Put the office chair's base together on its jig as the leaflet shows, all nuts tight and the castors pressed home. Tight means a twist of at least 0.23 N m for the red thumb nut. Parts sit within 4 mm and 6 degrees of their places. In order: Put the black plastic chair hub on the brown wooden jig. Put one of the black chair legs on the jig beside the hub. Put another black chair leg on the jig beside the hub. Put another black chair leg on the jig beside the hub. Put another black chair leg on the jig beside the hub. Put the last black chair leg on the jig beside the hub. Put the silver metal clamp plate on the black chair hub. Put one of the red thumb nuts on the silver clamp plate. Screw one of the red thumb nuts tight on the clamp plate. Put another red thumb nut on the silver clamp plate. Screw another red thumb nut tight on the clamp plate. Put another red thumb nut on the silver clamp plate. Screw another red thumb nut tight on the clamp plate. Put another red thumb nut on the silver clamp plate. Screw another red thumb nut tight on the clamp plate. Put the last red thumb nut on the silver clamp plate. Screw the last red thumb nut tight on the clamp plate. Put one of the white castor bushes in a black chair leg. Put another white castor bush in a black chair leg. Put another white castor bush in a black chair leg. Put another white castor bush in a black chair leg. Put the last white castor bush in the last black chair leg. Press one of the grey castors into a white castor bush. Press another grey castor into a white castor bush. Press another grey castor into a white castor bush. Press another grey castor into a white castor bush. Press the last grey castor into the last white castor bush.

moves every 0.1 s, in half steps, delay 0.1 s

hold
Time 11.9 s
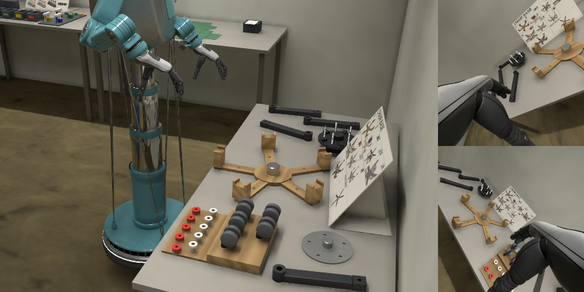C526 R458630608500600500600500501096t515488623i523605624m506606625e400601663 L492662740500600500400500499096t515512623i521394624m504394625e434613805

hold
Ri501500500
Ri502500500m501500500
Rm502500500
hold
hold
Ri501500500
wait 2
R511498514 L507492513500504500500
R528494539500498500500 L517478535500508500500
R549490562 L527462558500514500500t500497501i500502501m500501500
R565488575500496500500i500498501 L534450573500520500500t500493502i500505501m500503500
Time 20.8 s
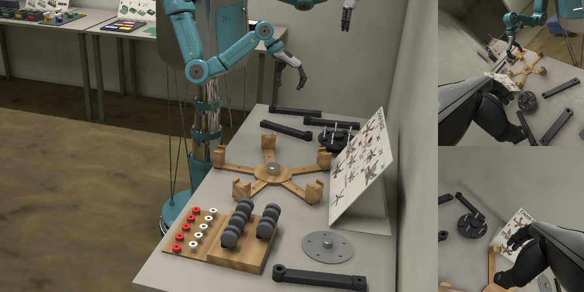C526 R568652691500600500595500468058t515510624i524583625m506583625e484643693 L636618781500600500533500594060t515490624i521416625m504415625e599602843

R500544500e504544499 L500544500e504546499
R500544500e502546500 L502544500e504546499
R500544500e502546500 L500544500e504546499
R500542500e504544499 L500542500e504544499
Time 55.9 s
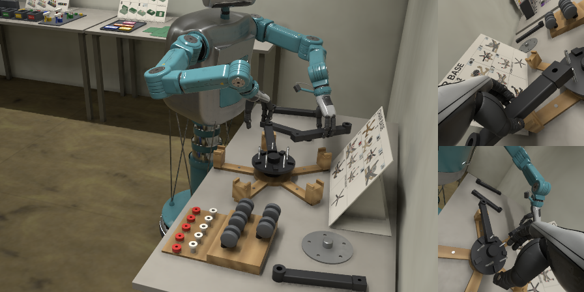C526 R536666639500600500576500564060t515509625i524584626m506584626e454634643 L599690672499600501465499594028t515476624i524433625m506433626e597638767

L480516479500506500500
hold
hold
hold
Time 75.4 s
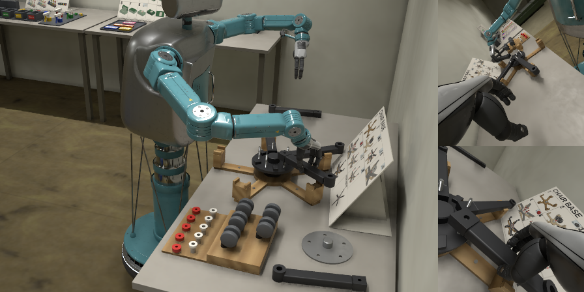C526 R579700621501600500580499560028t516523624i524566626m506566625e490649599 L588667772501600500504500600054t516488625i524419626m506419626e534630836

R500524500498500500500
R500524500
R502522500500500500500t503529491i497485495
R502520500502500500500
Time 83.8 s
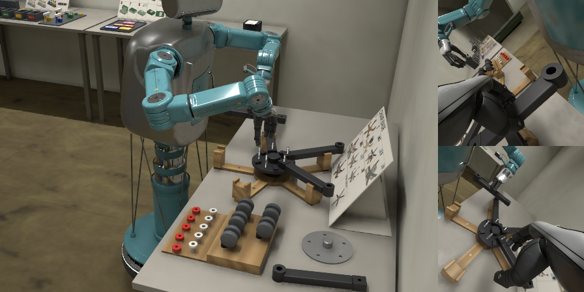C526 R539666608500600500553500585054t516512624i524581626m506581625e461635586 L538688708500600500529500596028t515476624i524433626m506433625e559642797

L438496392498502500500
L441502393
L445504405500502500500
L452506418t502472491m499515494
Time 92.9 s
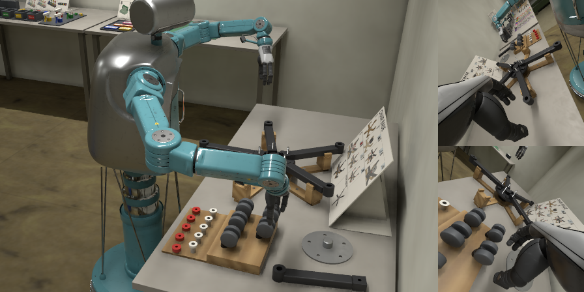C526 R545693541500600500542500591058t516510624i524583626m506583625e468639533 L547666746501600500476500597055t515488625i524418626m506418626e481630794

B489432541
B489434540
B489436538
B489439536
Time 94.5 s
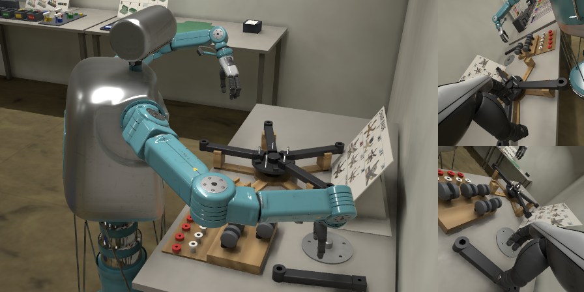C526 R569693509500600500514500599058t516510624i524583626m506583625e500639477 L512666707500600500449500586055t515488625i524418626m506418626e433630729

hold
hold
hold
R503522506
R506546509
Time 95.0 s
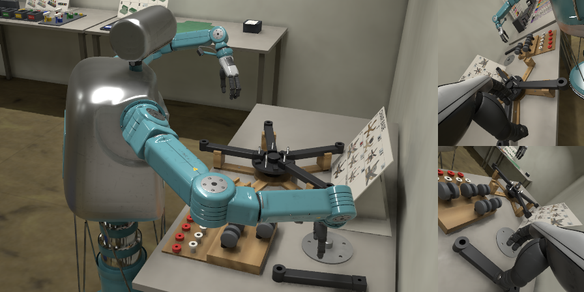C526 R569693509500600500514500599058t516510624i524583626m506583625e500639477 L512666707500600500449500586055t515488625i524418626m506418626e433630729

R508566511
R510574508500498500500
R508578511
R508576511
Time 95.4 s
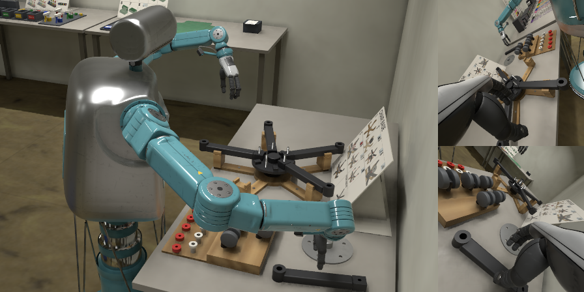C526 R571705511499600500514500599058t516510624i524583626m506583625e503644480 L512666707500600500449500586055t515488625i524418626m506418626e433630729

R506568509
R503558506
R500544502
R500534502
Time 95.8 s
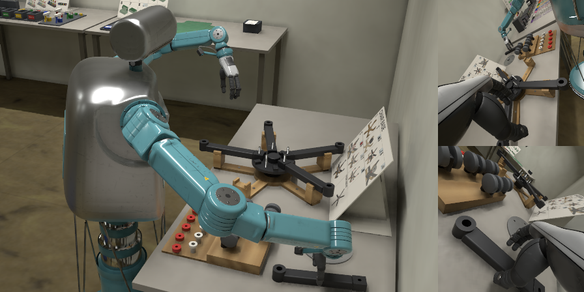C526 R572720513499600500513500599058t516510624i524583626m506583625e506651485 L512666707500600500449500586055t515488625i524418626m506418626e433630729

R500520500
hold
hold
Rt500503500i500497500m500497500
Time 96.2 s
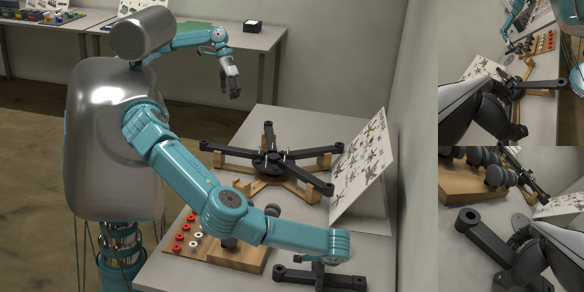C526 R572724513500600500513500599058t516510624i524583626m506583625e506654486 L512666707500600500449500586055t515488625i524418626m506418626e433630729

Rt500505500i500495500m500495500
Rm500495500
Rt499505500i500495500m500495500
Rt499504500i500494500m500495500
Rt500504500i500494500m500495500
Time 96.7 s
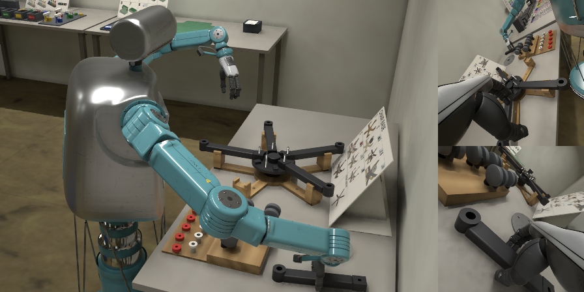C526 R572724513500600500513500599047t515515625i524578626m506578625e506654486 L512666707500600500449500586055t515488625i524418626m506418626e433630729

Rt500504500i500494500m500495500
Rt500504500i500494500m500495500
Rt500504500i500494500m500495500
Rt500505500i499499500m500495500
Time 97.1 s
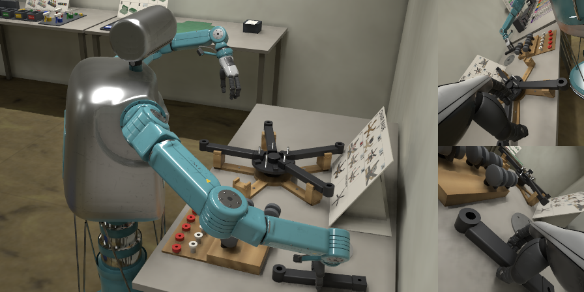C526 R572724513500600500513500599037t515519625i524571626m506572625e506654486 L512666707500600500449500586055t515488625i524418626m506418626e433630729

Rt500505500m500495500
Rt500502499i499497499m500499499
Rt501512497i499491498m500495497
Rt502522494i499487497m500489496
Rt503529491i498485496m499486495
hold
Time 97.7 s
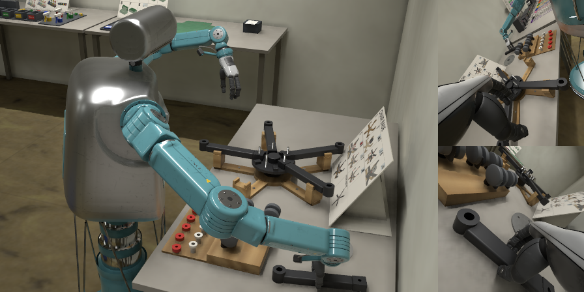C526 R572724513500600500513500599029t515523624i524566625m507567625e506654486 L512666707500600500449500586055t515488625i524418626m506418626e433630729

Rt503529491i498485496
hold
Ri499485495
R500496502
R499472504500496500500
R494446511500494500500
R488426533500488500500e492462477
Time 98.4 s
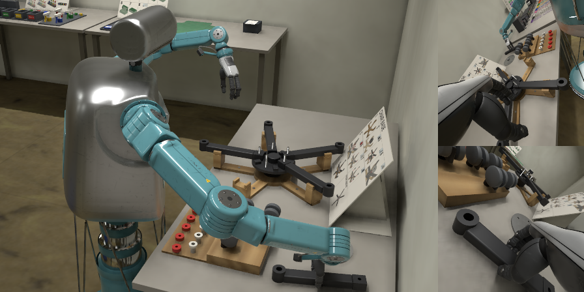C526 R572722513500600500512500599028t515523624i524566625m506566625e506653486 L512666707500600500449500586055t515488625i524418626m506418626e433630729

R481420559500482500500
R471420583500476500500
R464426599500472500500
R458438608500470500500
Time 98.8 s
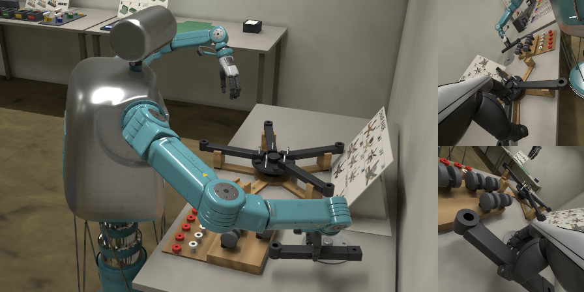C526 R568707525500600500500500600028t515523624i524566625m506566625e505646482 L512666707500600500449500586055t515488625i524418626m506418626e433630729

R454452613502468502500
R453462615502466502500e533500532
R451466617502464502500e539502543
R451470617500462500500e545506554
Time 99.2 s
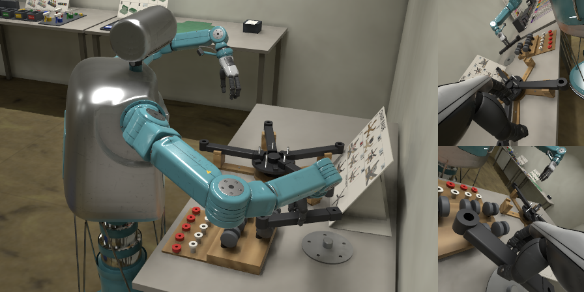C526 R559696548500600500477500597028t515523624i524566625m506566625e510645486 L512666707500600500449500586055t515488625i524418626m506418626e433630729

R453474617500462500500e547510564
R456478619502464502500e549510574
R456480619502464502500
R454486621500466500500
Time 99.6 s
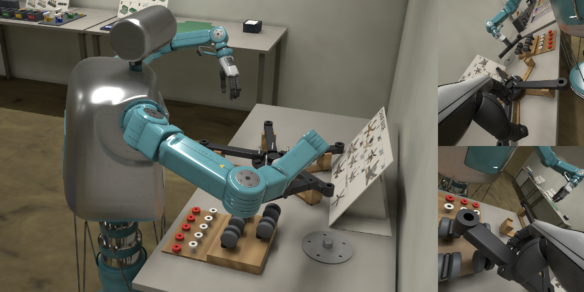C526 R549690573500600500451500587028t515523624i524566625m506566625e519647499 L512666707500600500449500586055t515488625i524418626m506418626e433630729

R454492623500466500500
R452496621502468502500
R453498615502472500500e522500606
R457500604502476500500e515496599
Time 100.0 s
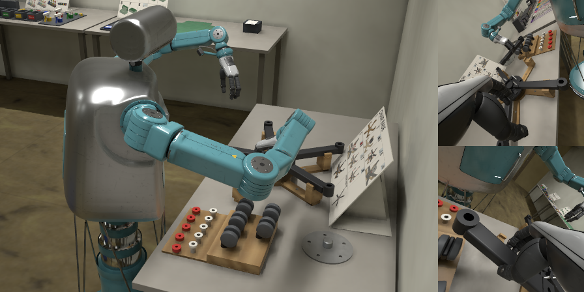C526 R539688599499600500431499572028t515523624i524566625m506566625e528649521 L512666707500600500449500586055t515488625i524418626m506418626e433630729

R464502590502480500500e507498590
R472516568502486500500e501506569
R480524547500490500500
R490520522
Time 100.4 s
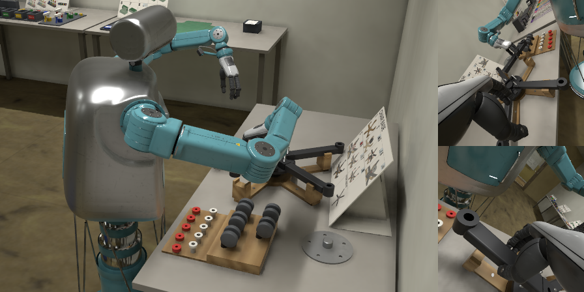C526 R531690618499600500421499561028t515523624i524566625m506566625e530649540 L512666707500600500449500586055t515488625i524418626m506418626e433630729

hold
R500500500
hold
hold
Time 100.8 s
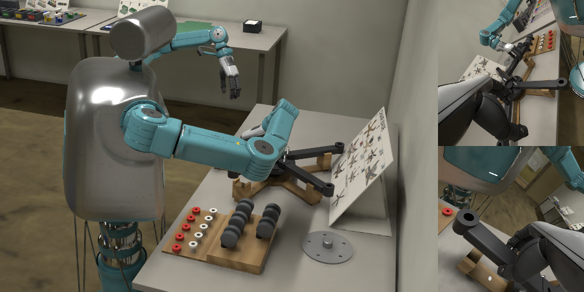C526 R530692621499600500420499560028t515523624i524566625m506566625e529650543 L512666707500600500449500586055t515488625i524418626m506418626e433630729

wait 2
R498506498500500498500
R493514497
R493512497
R498506498
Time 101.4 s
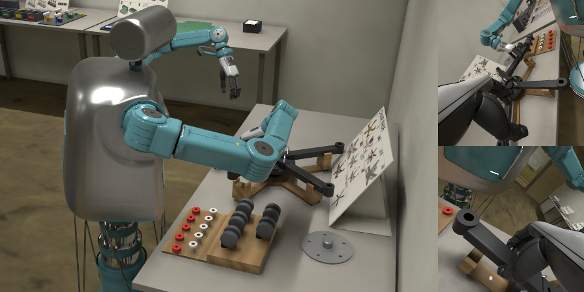C526 R530694621500600500420500560028t515523624i524566625m506566625e529651543 L512666707500600500449500586055t515488625i524418626m506418626e433630729

R500504498
R500504498
R500506498
R500506500
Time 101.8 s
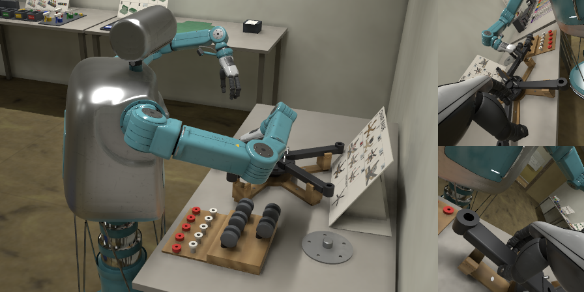C526 R529695620500600500420500560028t515523624i524566625m506566625e529652542 L512666707500600500449500586055t515488625i524418626m506418626e433630729

R500504500
hold
hold
hold
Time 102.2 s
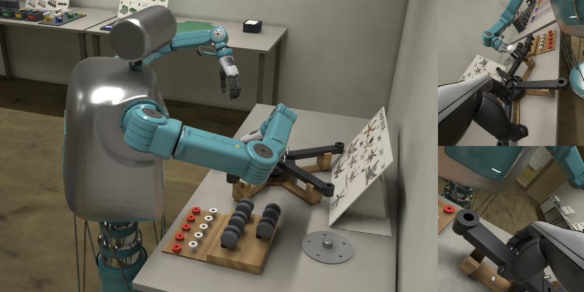C526 R529696620500600500420500560028t515523624i524566625m506566625e528652542 L512666707500600500449500586055t515488625i524418626m506418626e433630729

R498506498498502500500
R498514498
R498520498498500500500
R500522498
R500524498498500502500
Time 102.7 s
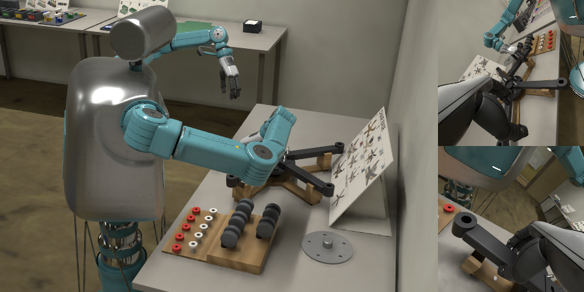C526 R529699620500600499420500560028t515523624i524566625m506566625e528653542 L512666707500600500449500586055t515488625i524418626m506418626e433630729

R498526498
R498528498
R498526498t505530490i497485495m500488496
R497524496500500500500
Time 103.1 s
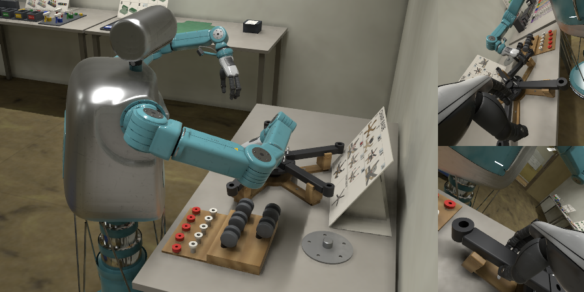C526 R529704621499600499420500560028t514523624i524566625m506566625e527656543 L512666707500600500449500586055t515488625i524418626m506418626e433630729

R497526496500500498500t504523494i498488497m500491498
R497526496t501508499i500496499m500497499
Rt500499500i501501500m500501500
Rt500499500i501502500
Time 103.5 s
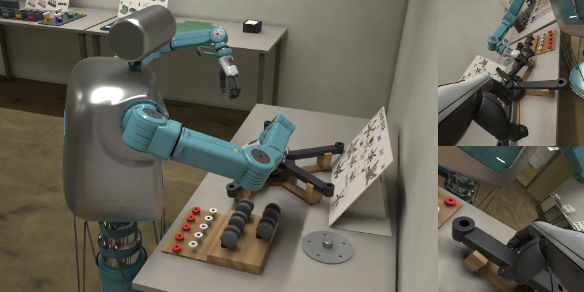C526 R529705620500600500420500560028t513523624i523566625m506566625e527657543 L512666707501600500449500586055t515488625i524418626m506418626e433630729

Rt500499500i501502500m500502500
Rt500498500i500502500m500503500
Rt501495500i500507500m500506500
Rt501491500i500512500m500511501
